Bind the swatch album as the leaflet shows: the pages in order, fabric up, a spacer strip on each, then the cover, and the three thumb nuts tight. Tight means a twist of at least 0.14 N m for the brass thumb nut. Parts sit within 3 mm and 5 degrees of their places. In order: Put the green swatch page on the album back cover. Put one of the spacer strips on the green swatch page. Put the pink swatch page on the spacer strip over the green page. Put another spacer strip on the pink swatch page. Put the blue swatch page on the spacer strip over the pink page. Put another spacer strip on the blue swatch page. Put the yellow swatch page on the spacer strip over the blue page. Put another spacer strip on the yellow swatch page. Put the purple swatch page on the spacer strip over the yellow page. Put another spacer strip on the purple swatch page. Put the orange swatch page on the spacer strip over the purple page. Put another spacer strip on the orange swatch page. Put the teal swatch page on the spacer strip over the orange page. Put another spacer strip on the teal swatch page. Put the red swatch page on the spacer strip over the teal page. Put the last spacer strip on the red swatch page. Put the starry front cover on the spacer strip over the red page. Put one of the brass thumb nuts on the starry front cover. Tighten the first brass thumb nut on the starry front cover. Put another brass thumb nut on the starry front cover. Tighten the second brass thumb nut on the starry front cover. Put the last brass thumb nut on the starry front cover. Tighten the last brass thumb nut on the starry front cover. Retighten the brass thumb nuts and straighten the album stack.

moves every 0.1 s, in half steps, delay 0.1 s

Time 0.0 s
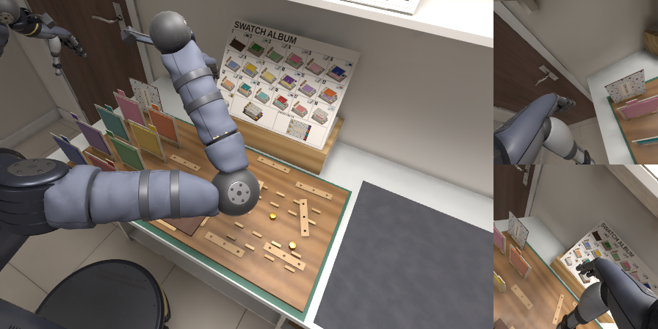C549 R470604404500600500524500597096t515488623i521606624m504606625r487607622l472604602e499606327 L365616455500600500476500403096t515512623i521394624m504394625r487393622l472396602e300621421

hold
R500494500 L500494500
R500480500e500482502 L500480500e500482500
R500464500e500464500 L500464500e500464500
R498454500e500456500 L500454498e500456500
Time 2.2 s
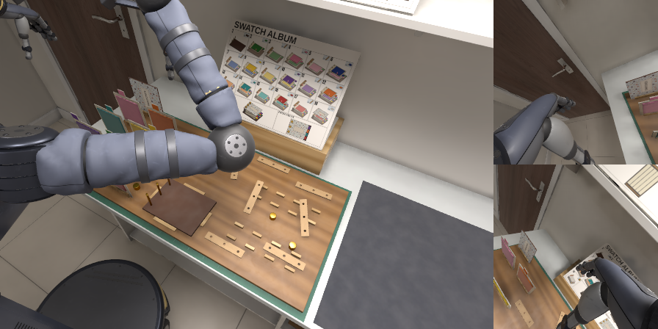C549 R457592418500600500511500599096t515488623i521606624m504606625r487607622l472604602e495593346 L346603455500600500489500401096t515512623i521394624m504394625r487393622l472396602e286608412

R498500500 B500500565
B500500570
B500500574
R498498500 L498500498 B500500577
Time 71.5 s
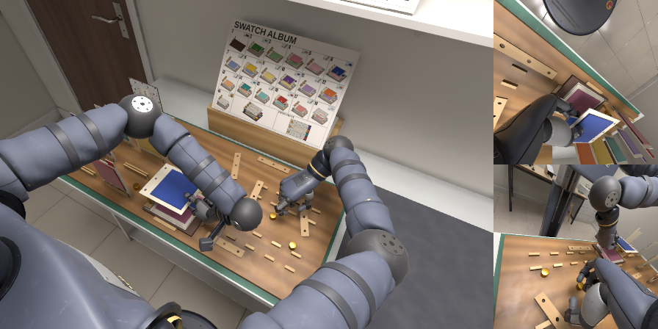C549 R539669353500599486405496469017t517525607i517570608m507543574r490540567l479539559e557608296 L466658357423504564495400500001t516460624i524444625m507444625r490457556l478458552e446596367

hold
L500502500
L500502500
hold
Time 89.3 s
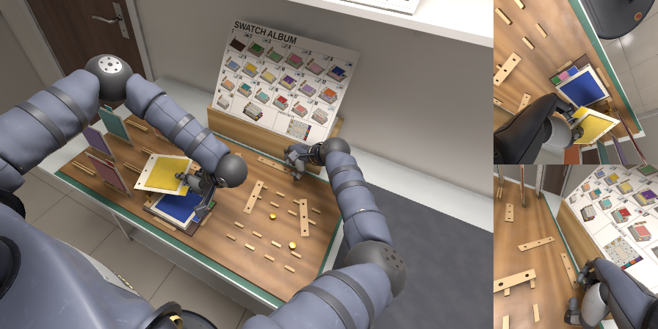C549 R541669392484599497472498596018t517524607i517569608m506544574r490540566l478539559e558612293 L462652365416516553479402495001t515461624i523445625m507445625r490457556l478458551e438582373

L525534449492524529500e549578462
L515526464495518520500t500483494m499511495e528562473
L507516481496512512500e514540484
L503510492
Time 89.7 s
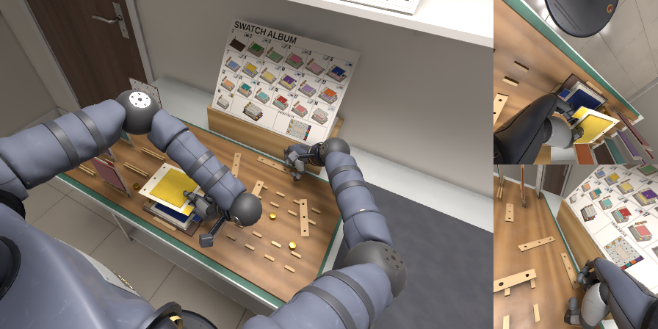C549 R541669392484599497472498596018t517524607i517569608m506544574r490540566l478539559e557612293 L466657357423506563494400501001t515461624i523445625m507446625r490457556l478458551e445594368

L499510496500500502500
L498508500
L500506500
hold
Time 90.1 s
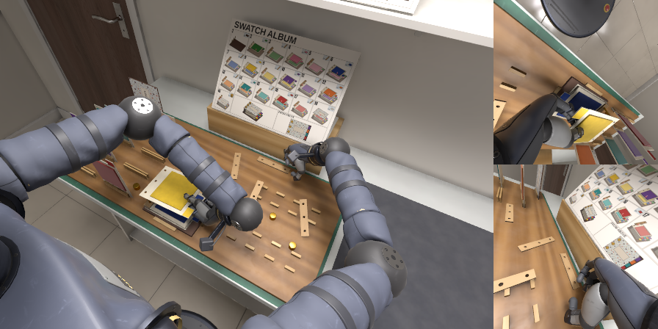C549 R541669392484599497472498596018t517524607i517569608m506544574r490540566l478539559e558612293 L466659357423505564495400502001t515462624i523445625m508446625r490457556l478458551e446596366

L500502500
hold
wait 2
L498508500497502506500
L498514500496504512500
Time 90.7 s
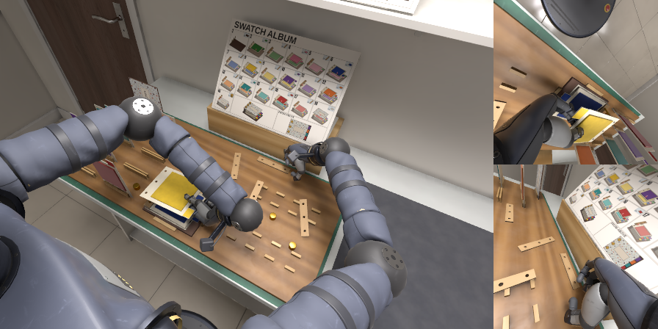C549 R541669392484599497472498596018t517524607i517569608m506544574r490540566l478539559e557612293 L466659357423505564495400502001t515462624i523445625m508446625r490457556l478458551e446597366

L500514500
L500510498t501482493i499507497m498511494
L500508498
L498506500
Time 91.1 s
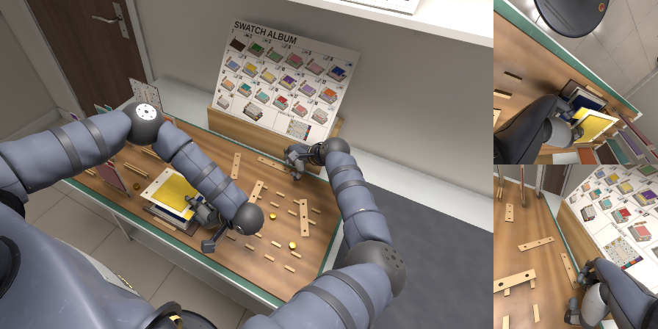C549 R541669392484599497472498596018t517524607i517569608m506544574r490540566l478539559e557612293 L466662357424502565501400503001t515462624i523445625m508446625r490457556l478458551e447599365

L498506500
L500508500e496514499
L500508500
L500506500
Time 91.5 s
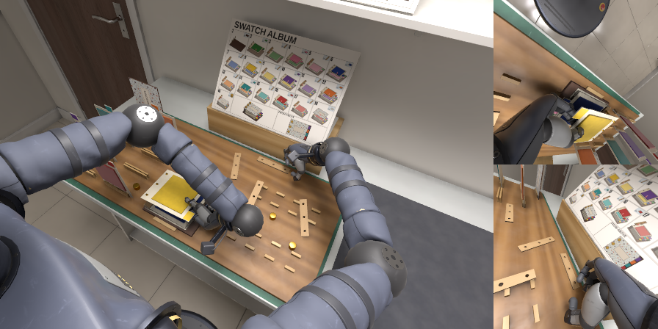C549 R541669392484599497472498596018t517524607i517569608m506544574r490540566l478539559e557612293 L466664357424502565500400503001t516462624i524445625m507446625r490457556l478458551e447601365

hold
hold
L498500500
hold
L500502500
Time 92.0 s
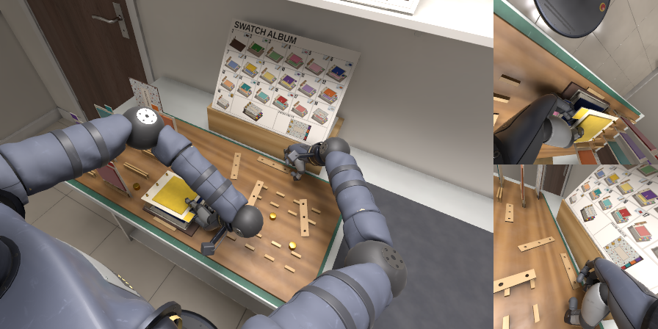C549 R541669392484599497472498596018t517524607i517569608m506544574r490540566l478539559e558612293 L466665357424502565500400503001t516462624i524445625m507446625r490457556l478458551e447602365

L502508500498500500500
L502514500496500497500e492518501
L500510500495500491500e481520510
L498502500494500487500
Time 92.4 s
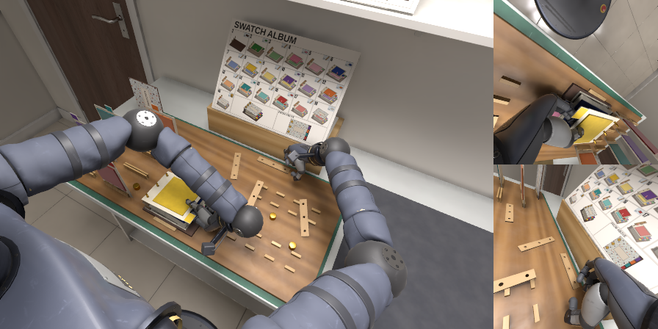C549 R541669392484599497472498596018t517524607i517569608m506544574r490540566l478539559e558612293 L466666357424506565497400506001t516462625i524445625m507447625r490457556l478458551e445604365

L496500499492500485500
L496498501492500485500i499506498e481480520
L496498501492500487500
L498500502495500491500e492478511
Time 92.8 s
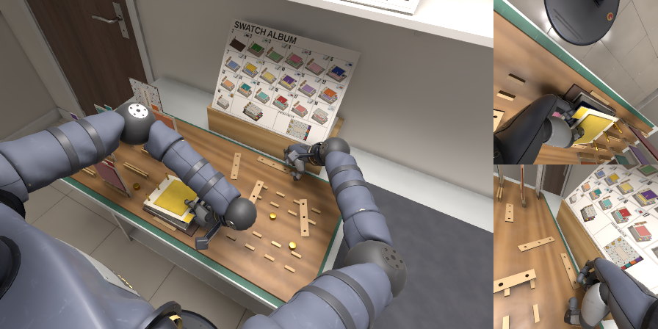C549 R541669392484599497472498596018t517524607i517569608m506544574r490540566l478539559e558612293 L466667357425517564487401511001t516462625i524445625m507447625r490457556l478458551e441602368

L498500500
hold
hold
L500500500
Rt499496500i499504500 Lt500486495i499504498m498508495
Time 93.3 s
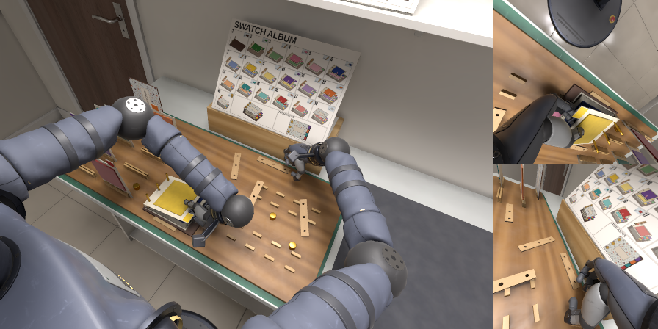C549 R541669392484599497472498596018t517524607i517569608m506544574r490540566l478539559e558612293 L465667357426519564485402512001t516462624i524445625m507447625r490457556l478458551e440600370

Rt498492501i498509500 L500498500t500495499i500501500m499503499
Ri499508500 Lt500501500i500499500m500499500
L502496498t500502500i500498500m501498500
Rt500499500 L509494495t500503500i500497500m501497500
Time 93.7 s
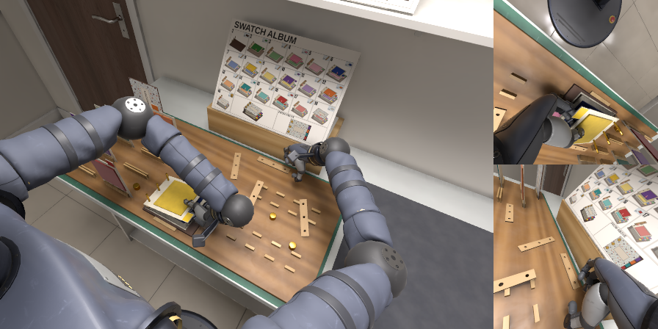C549 R541669392484599497472498596028t515517607i516577608m506544574r490540566l478539559e558612293 L465667357426519564485402512003t516463625i524444625m507446626r490457556l478458551e440600370

L522494489t500504500i500496500m501496500e512510489
L535496480t500510499i500490500m500488499r500500503l500502503e517530480
L555496469500500500500m499490499r500501504l500501503e527544465
L568490463t499506500r500502507l501502506e545530453
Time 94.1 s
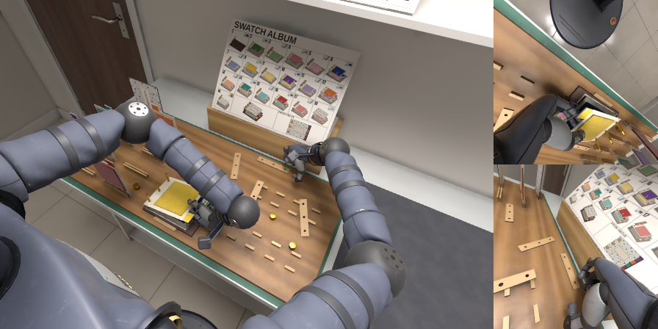C549 R541669392484599497472498596030t515516607i516578608m506544574r490540566l478539559e558612293 L471665354426520564485402512019t516470624i524436625m508437625r490458557l478459552e445605365

L559478468r500501504l501500504e548496460
L541466477r500499503l500500503e533476476
L515460492501498496500r500500502l500500502e512466500
L489460507501494492500r500500502e489460523
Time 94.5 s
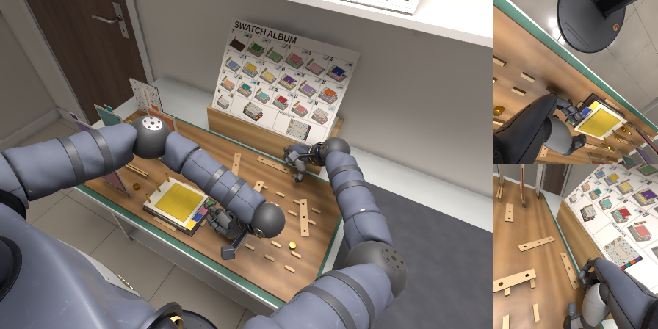C549 R541669392484599497472498596030t515516607i516578608m506544574r490540566l478539559e558612293 L482661348426519564485402512027t515474625i524433625m507432625r490459563l478460557e452604360

L458456529504484482500
L433452546506472473500r500501501l501500501e417448576
L414448557509466465500r500501501e401410580
R496500501e500496502 L405446560511464463500l501501501e386382569
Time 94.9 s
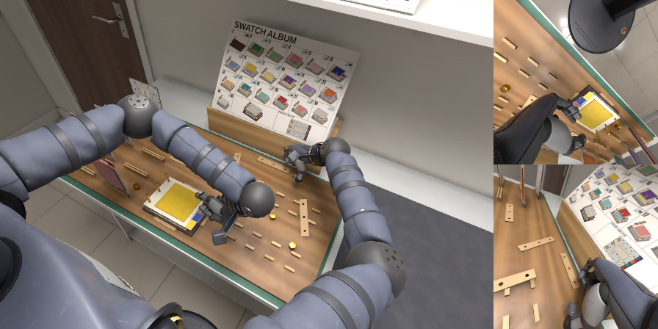C549 R541669392484599497472498596030t515516607i516578608m506544574r490540566l478539559e558612293 L474652353422528556471405507027t515474625i524433625m507432625r490459565l478460558e442594370

R484498502500502500500 L403446564511464463500r500500501e370378553
R467498506500506500500 L406448566511464461500e358404537
R438504512500512500500 L408450566513464461500e343442525
R415502519500516500500 L410452571513464461500e331464512
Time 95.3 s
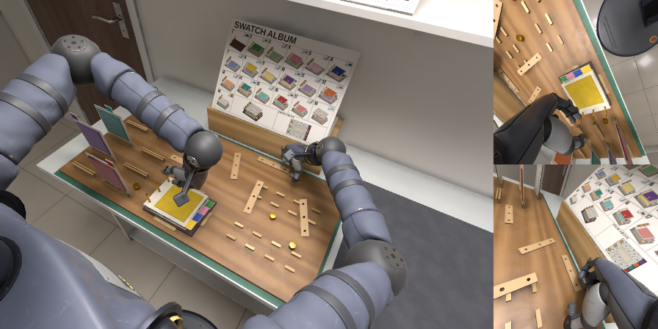C549 R537669393484599497474499596030t515516607i516578608m506544574r490540566l478539559e557612293 L454641366420547538446417488027t515474625i524433625m507432625r490460566l479461559e414571382

R397504518500520500500 L412456573513464461500
R389502517500524500500 L411460575515464462500
R385504517500526502500 L412466571515466462500
R387506517500528502500 L410474567513466461500
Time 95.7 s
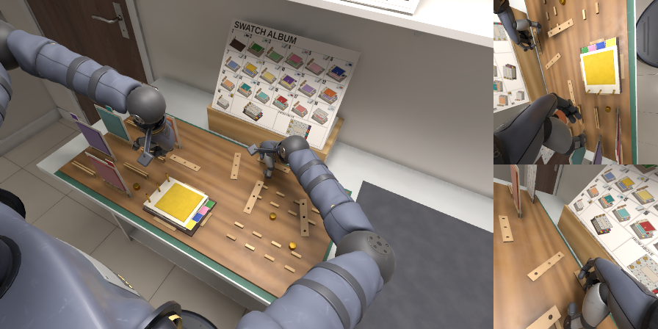C549 R513670397483599500490499600030t515516607i516578608m506544574r490540566l478539559e551613300 L432632382431569522429442460027t515474625i524433625m507432625r490460566l479461560e368567378

R387508517502534502500 L408482566513466463500
R385510515501540504500 L406488566513466463500
R385510515501542504500e423530544 L405494562513466461500
R387512517501540504500e411524547 L402500557511466461500
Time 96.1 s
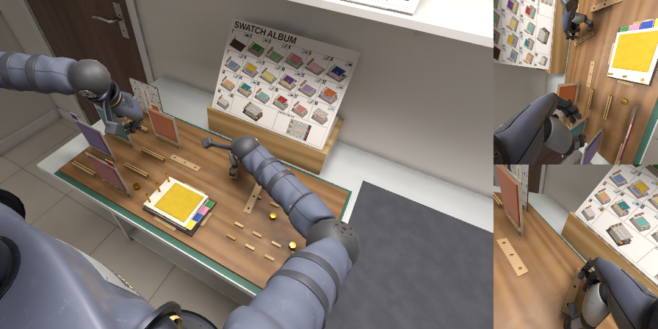C549 R491672400482598504513499599030t515516607i516578608m506544574r490540566l478539559e542617306 L416629395446583514429464440027t515474625i524433625m507432625r490460566l479461560e344574366

R390516520499536504500e403518546 L400506553511466461500
R394520520499530504500e403500548 L402510552509466461500
R409516520500522502500e410492540 L409516544509470465500
R427512516500518502500e420496528 L423518536506474469500
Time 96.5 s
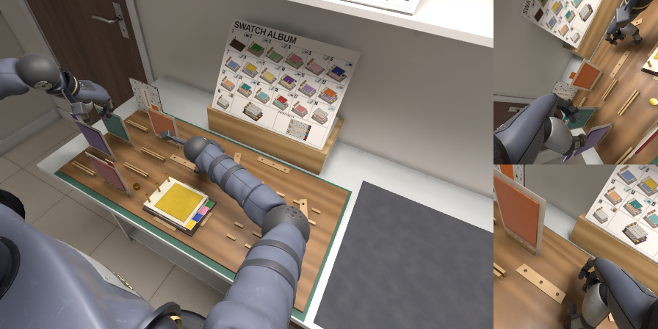C549 R467675404480598509538500592030t515516607i516578608m506544574r490540566l478539559e521621317 L395630406470595511440490421027t515474625i524433625m507432625r490460566l479461560e324584344

R450512509500512502500 L446518523505482478500
R471506506500508502500 L470512512504490486500
R488506502 L489506505
R496508501 L498502500500498500500
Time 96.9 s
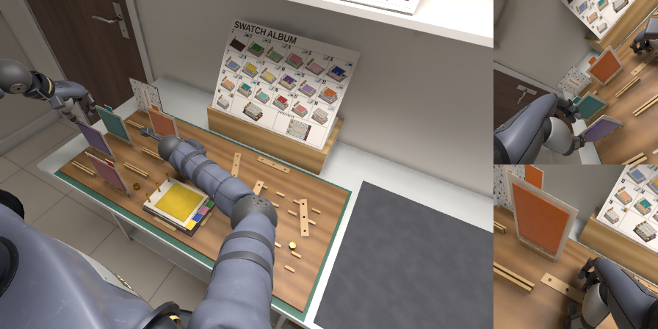C549 R455677407480597510548501588030t515516607i516578608m506544574r490540566l478539559e507620321 L382634412486598511452503412027t515474625i524433625m507432625r490460566l479461560e319589331

hold
hold
hold
R502512502t501504499i500495500
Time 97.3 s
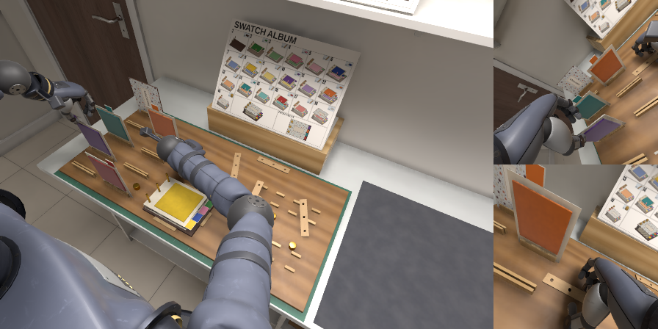C549 R454678407480597510548501588030t515516607i516578608m506544574r490540566l478539559e507621320 L382634412486598511452503412027t515474625i524433625m507432625r490460566l479461560e319589331

R503524504502502500500
R502524502t501504499i501495500
R500516500t501504500i501495500
R500510500i501495500
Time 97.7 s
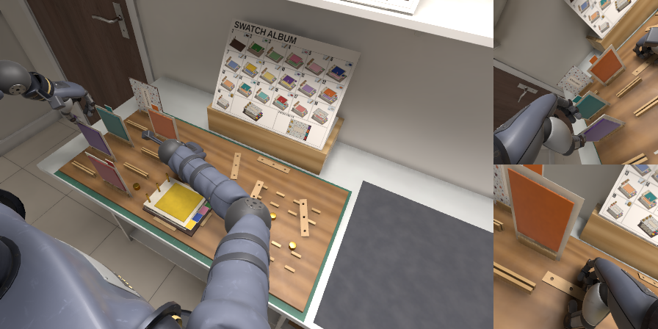C549 R455682408480597511549500587024t516520607i516573608m506544574r490540566l478539559e505622320 L382634412485598511452503412027t515474625i524433625m507432625r490460566l479461560e319589331

Ri500495500
R500504500t500502500i500495500
Rt500504500i500495500
Ri501495500
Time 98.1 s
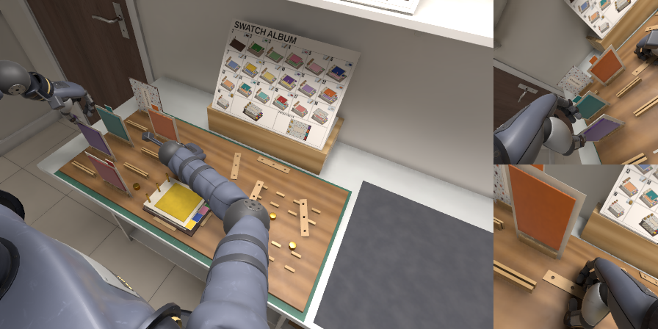C549 R454683408480597511548500588018t516522606i517566608m506544574r490540566l478539559e505623320 L382634412485598511452503412027t515474625i524433625m507432625r490460566l479461560e319589331

Rt501505500i501495500
Rt501505500i501495500
Rt501505500i500495500
Rt500505500i500495500
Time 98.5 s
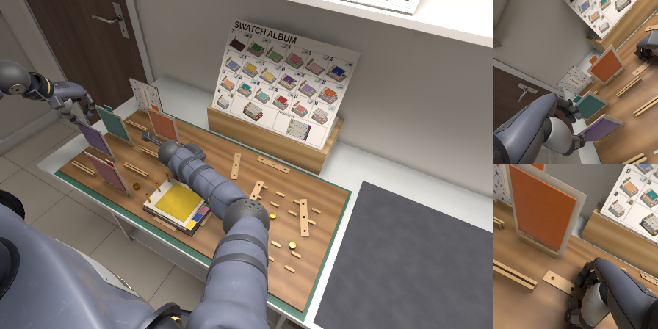C549 R454683408480597511548500588012t517525606i518561608m506544574r490540566l478539559e505623320 L382634412485598511452503412027t515474625i524433625m507432625r490460566l479461560e319589331

Rt500501500i500499500
Rt500503499i501497498
Rt500504498i501495497m500500497r500500497l501501498
R502502500
R502498500i501494497m500500497r500500497l501500497
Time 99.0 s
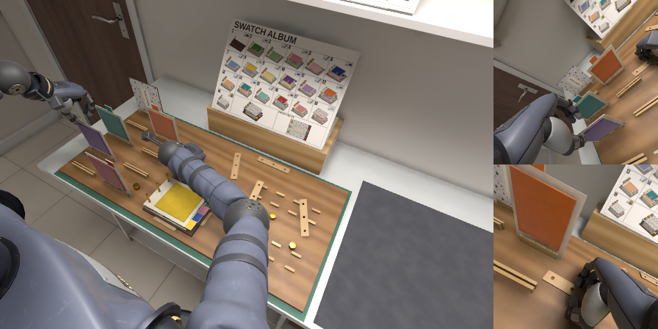C549 R454683408480597511548500588009t517528607i518560608m507544572r490540564l479539558e505623320 L382634412485598511452503412027t515474625i524433625m507432625r490460566l479461560e319589331

R502490498498498498500t500504497i501493496m500500497r500500497l500500498
R502482498500494500500m500500497r500500497l500500498
R501476494502482502500t500501498i501495497m500500497r500500497l500500498
R497472490502468502500i501495498m500500497r500501498l500501498
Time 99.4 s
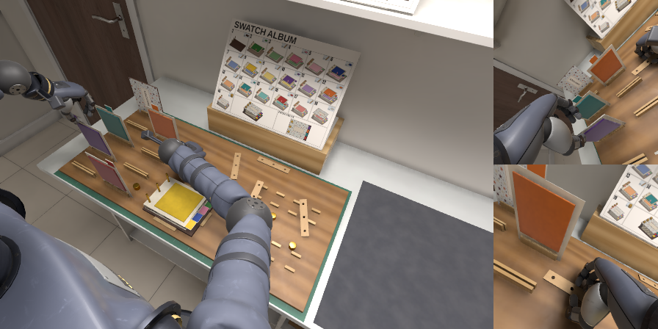C549 R454680407480597510545500589009t518528607i518561608m507544568r490540561l479540555e506622320 L382634412485598511452503412027t515474625i524433625m507432625r490460566l479461560e319589331

R496468485501458504500e553482495
R494464483501450504500i501495498l500501499e557476496
R492460481501448504500r499501499e551476495
R490462481501446504500t499503498i501494497m500501499l500500499e543476496
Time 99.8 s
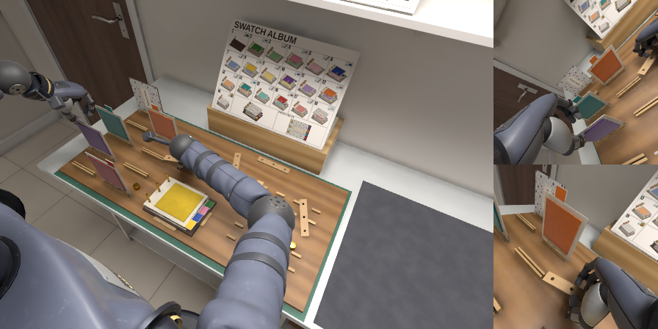C549 R453672403475597503509499600009t518528607i518560608m507544566r490541559l478541553e519618319 L383634412485598511452503412027t515474625i524433625m507432625r490460566l479461560e319589331

R489462478500446502500i501493497m500501498r500501498l500501498
R487464476500448500500t499504498i501493496r500501498
R483468474500446500500t500505497i502492495m500500498
R484472470498446500500i502491495r500501499
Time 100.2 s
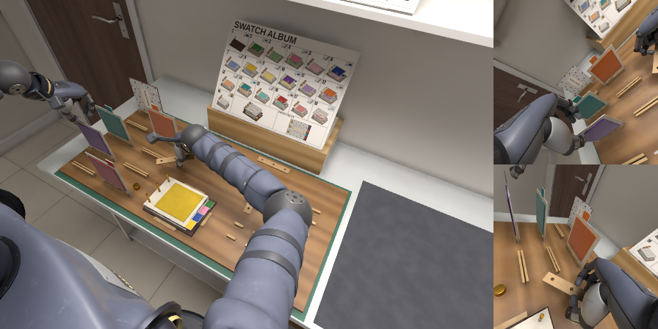C549 R450665399475597494474499597009t517528607i518561609m507545564r490542557l478542552e524613319 L382634412485598511452503412027t515474625i524433625m507432625r490460566l479461560e319589331

R479476461498446500500i501492496
R474478454500448498500
R471484444500448498500
R469490431498446498500e500500500
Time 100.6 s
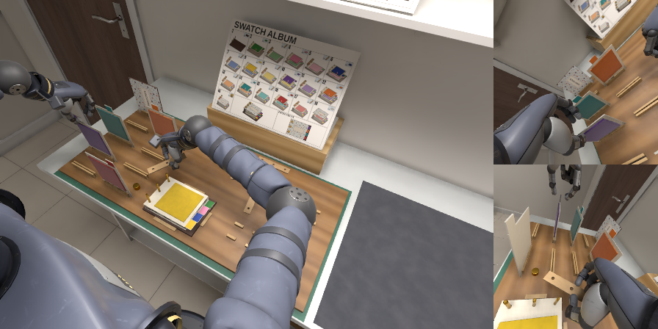C549 R445660388481597484435500576009t518529607i518561609m507545563r490543556l478542551e525611319 L382634412485598511452503412027t515474625i524433625m507432625r490460566l479461560e319589331

R471500434498450500500i502491495e498504500
R477506448500458500500t499504496
R484510468500468500500
R492506485500480502500t498501498i501494497l500500499e491498505
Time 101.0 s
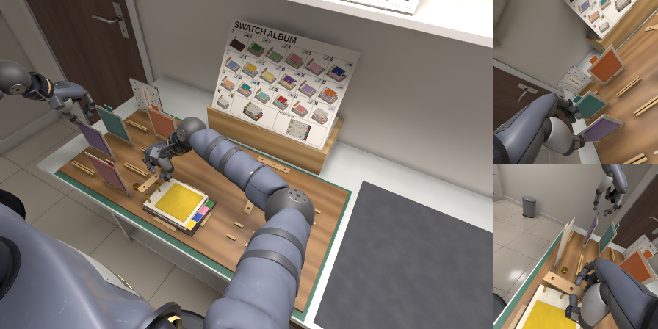C549 R440661376488597479414500552009t518529607i518561609m507545563r490543556l478542551e524613319 L382634412485598511452503412027t515474625i524433625m507432625r490460566l479461560e319589331

R499506496498490502500t498500498i501495497l501500500e495490505
R502506500i501494497m500500501r500500501l501499501
R502506500m500500502
R500506498r500499502l500499502e502496500
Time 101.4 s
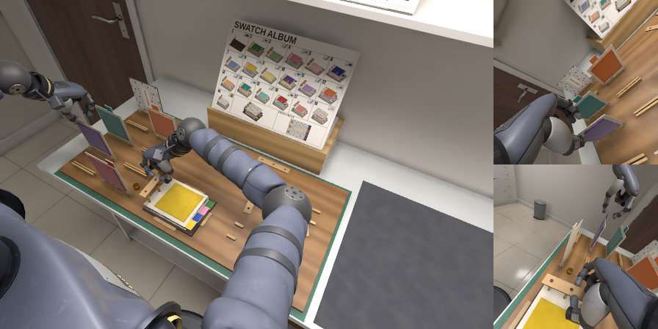C549 R440662375488597478412500548010t517528607i519560608m507545564r490543557l479541552e523611320 L382634412485598511452503412027t515474625i524433625m507432625r490460566l479461560e319589331

R500506500
hold
R500502500
hold
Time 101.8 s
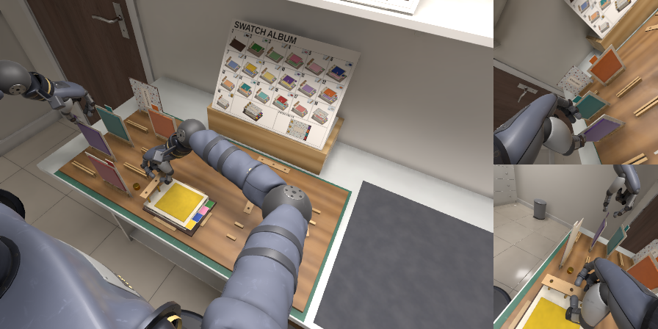C549 R440663375488597478412500548010t517527607i519560608m507545565r490542559l478541553e523611320 L382634412485598511452503412027t515474625i524433625m507432625r490460566l479461560e319589331

hold
R500504500496500503500 L502514502500500498500
R500508502489502507500 L501530504500502498500
R500510502487502508500 L502550502
R498510500487502508500 L502560500
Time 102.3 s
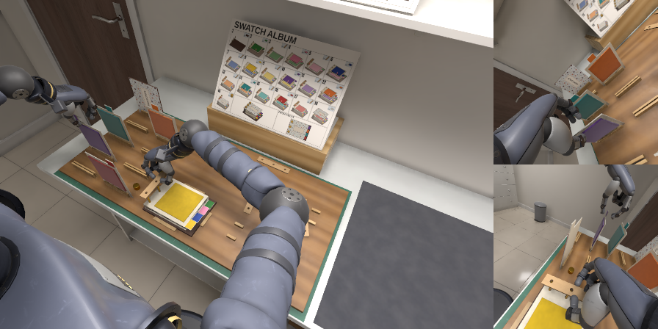C549 R440664376485595473413500549010t517527607i519560608m507545565r490542559l478541553e522612320 L383638412486598511451503413027t515474625i524433625m507432625r490460566l479461560e319589331

R500508500 L500550498
R502508500 L500532498
R502508500 L500514498
R500506500 L500504498502500500500
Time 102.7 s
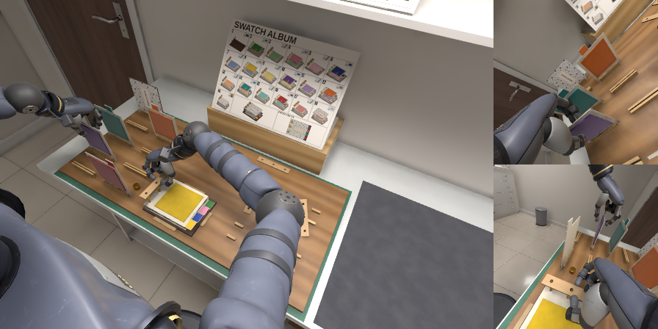C549 R440666375482593469413500549010t517527607i519560608m507545565r490542559l478541553e520615320 L383648412486598511451503413027t515474625i524433625m507432625r490460566l479461560e319588332

R500506500
R500508500
R500508498
R500508498
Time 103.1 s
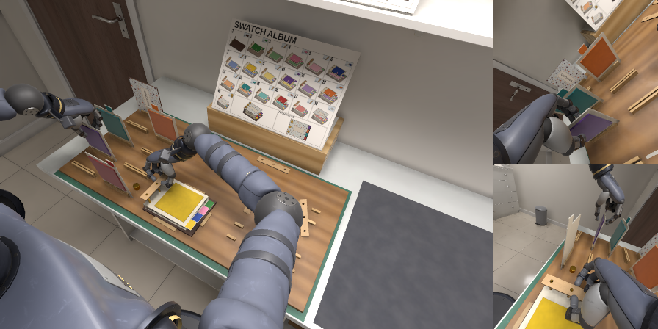C549 R440667376482593469413500549010t517527607i519560608m507545565r490542559l478541553e520616319 L383648412486598512451504413027t515474625i524433625m507432625r490460566l479461560e319588332

hold
Rt500503499
Rr500501499l500501499
Rt501504498i501494497m500500499r499501498
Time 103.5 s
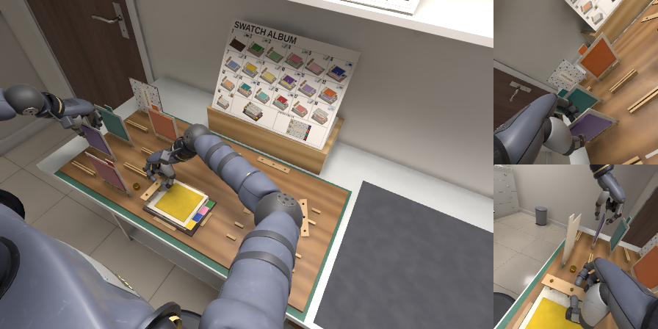C549 R440667375482593469413499549010t517528607i519560608m507545565r490542559l478541553e520616319 L383648412486598512451504413027t515474625i524433625m507432625r490460566l479461560e319588332

R502506500t501506497i501492496 Lt500494499i500503500m499503500
R500516500t501508496i502489495l500500499 Li500504500m499504500
R500524500i502488494m500500499 L500500502t500494500i500504500m500504500
R500524500r500501499 Li500504500m500504500
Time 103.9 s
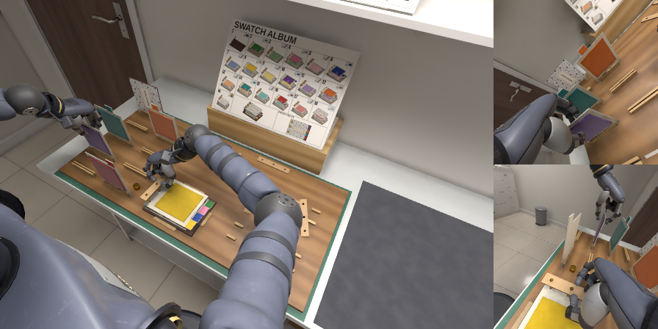C549 R440668376481593469413499549009t518529607i520561608m507545564r489543557l478541552e519616319 L383648412486598512451504413018t515469624i524436625m506436625r490460566l479461560e319588332

Ri500489495 Lt500497500i500504500m500504500
Lt500496500i500504500m500504500
R498506498 Lt500496500i500504500m500504500
Lt500496500i500504500m500504500
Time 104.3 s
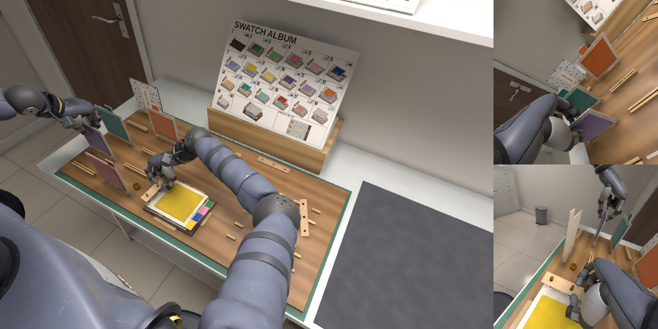C549 R440670376482593469413500549007t518529608i518559607m507545563r490543556l478541551e519617319 L383648412486598512451504413009t515465624i524441625m506441625r490460566l479461560e319588332

Lt500496500i500505500m500504500
Lt500496500i500505500m500504500
R500500500t500508494m500501499 Lt500499500i499500500m500502500
Lt500496498i499502499m500501499r500500499l500500499
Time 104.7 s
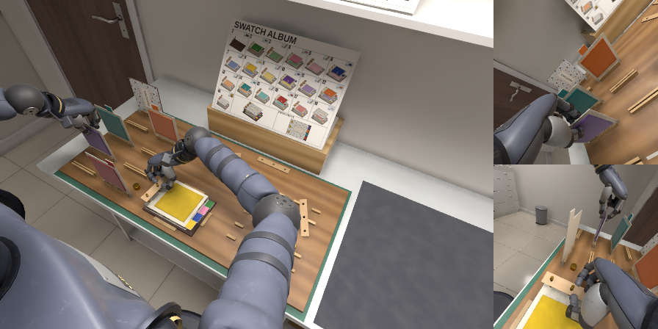C549 R440670376482593469413500549007t518530608i518559607m507545563r490543556l478541551e519617319 L383648412486598512451504413003t515463625i525444626m506444626r490460566l479461560e319588332

Lr500500497l500500498
Lt500494498i500504499m500502499l500500497
Lr500500497
R500500500500500500500 Lt500495499r500499498l500499498
